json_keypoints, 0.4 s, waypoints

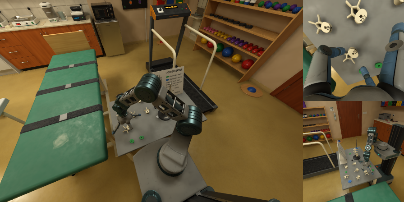R 427 182 83, 0 0 -100, -95 -31 0, 70, tips 0 -45 158, 124 0 138, 0 44 157, -124 0 138. Base. Head -22 52. Camera 10 135 858, 58 -23 -78, -37 -93 0
{"arm": {"points": [427.5, 181.7, 203.2, 469.5, 195.7, 83.0, 384.3, 167.6, 83.5], "thumb": [0.0, -44.7, 157.8], "index": [124.3, 0.0, 137.8], "middle": [0.0, 44.1, 157.4], "ring": [-124.1, 0.0, 138.1]}, "base": [0.0, 0.0, 0.000], "head": [-0.380, 0.899]}

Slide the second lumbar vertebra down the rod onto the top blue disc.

{"arm": {"points": [425.7, 182.9, 139.8, 468.3, 196.5, 19.6, 382.3, 169.3, 19.9], "thumb": [0.0, -44.9, 157.8], "index": [123.7, 0.0, 137.9], "middle": [0.0, 44.7, 157.7], "ring": [-123.8, 0.0, 137.3]}}
